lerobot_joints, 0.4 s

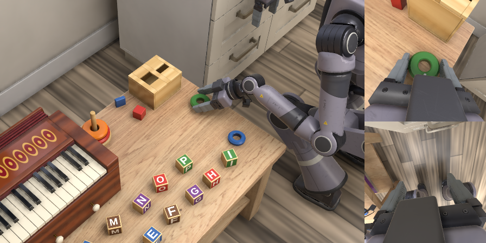R joints 88 4 -94 87 -92 85 -97, 402 30 146, 0 0 -100, 0 -100 0, 94. L joints -27 17 9 124 -9 -54 38, 374 413 25, 70 37 -62, 47 -88 1, 69. Torso joints 41. Camera -296 1362 1334, 39 -50 -78, -75 -66 5
{"right_j1.pos": 87.9, "right_j2.pos": 4.1, "right_j3.pos": -94.3, "right_j4.pos": 87.2, "right_j5.pos": -91.9, "right_j6.pos": 85.5, "right_j7.pos": -96.7, "right_grip.pos": 100, "left_j1.pos": -26.6, "left_j2.pos": 17.1, "left_j3.pos": 9.2, "left_j4.pos": 124.3, "left_j5.pos": -9.4, "left_j6.pos": -54.4, "left_j7.pos": 38.5, "left_grip.pos": 73, "t1.pos": 40.7}

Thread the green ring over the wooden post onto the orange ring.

{"right_j1.pos": 87.9, "right_j2.pos": 4.1, "right_j3.pos": -94.2, "right_j4.pos": 87.2, "right_j5.pos": -91.9, "right_j6.pos": 85.5, "right_j7.pos": -96.8, "right_grip.pos": 100, "left_j1.pos": -17.9, "left_j2.pos": 22.2, "left_j3.pos": 14.6, "left_j4.pos": 130.5, "left_j5.pos": -3.0, "left_j6.pos": -71.8, "left_j7.pos": 37.2, "left_grip.pos": 63, "t1.pos": 40.4}
